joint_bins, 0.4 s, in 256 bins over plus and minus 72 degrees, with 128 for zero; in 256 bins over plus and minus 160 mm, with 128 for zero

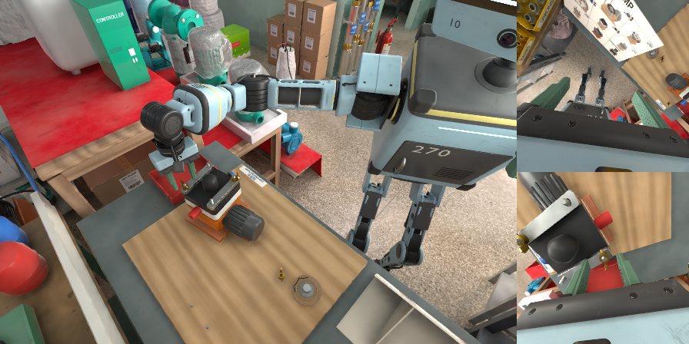R joints 95 86 -56 68 82 -105 -73, 374 -709 201, 1 0 -100, 81 -59 1, 48. L joints 150 0 -81 59 121 -115 69, 429 -21 480, 0 0 -100, 0 -100 0, 110. Torso joints 447. Base. Camera 782 -348 772, -64 -22 -74, -28 96 -3

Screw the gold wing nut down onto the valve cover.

128 129 128 129 129 128 128 110 128 128 128 129 128 128 129 255 128 128 128 128
